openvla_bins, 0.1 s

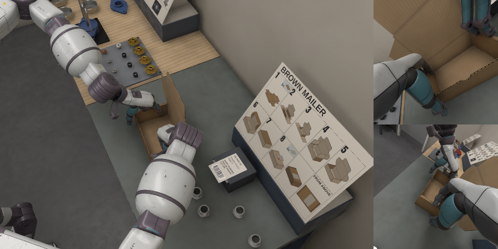R -60 102 1292, 3 62 78, -39 -71 58, 34, tips 22 30 153, 30 84 154, 6 84 154. L -166 -32 1444, 0 51 86, -93 32 -19, 74, tips 21 6 153, 21 -121 155, 8 -55 93. Base. Camera 1201, 0 -59 -81

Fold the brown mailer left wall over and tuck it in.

129 129 130 128 128 128 77 128 128 128 128 128 128 128 128 128 128 126 126 128 128 128 158 128 128 128 128 128 128 128 128 128 128 128 128
